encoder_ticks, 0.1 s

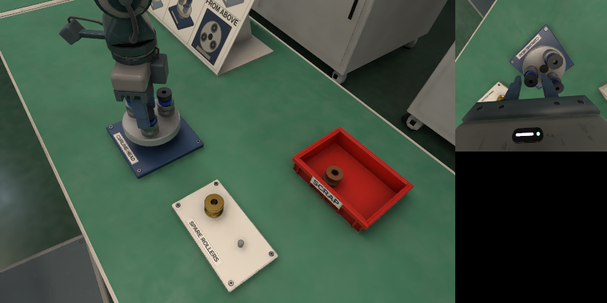R joints -22 20 -26 117 11 46 21, 487 0 114, -1 -1 -100, 51 86 -1, 42. Torso joints 479. Base. Camera 398 -412 528, 33 51 -79, 87 -48 5
1798,2272,1757,3378,2172,2573,2285,42,479,0,0,2048

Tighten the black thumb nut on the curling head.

1797,2271,1756,3379,2171,2573,2287,42,479,0,0,2048
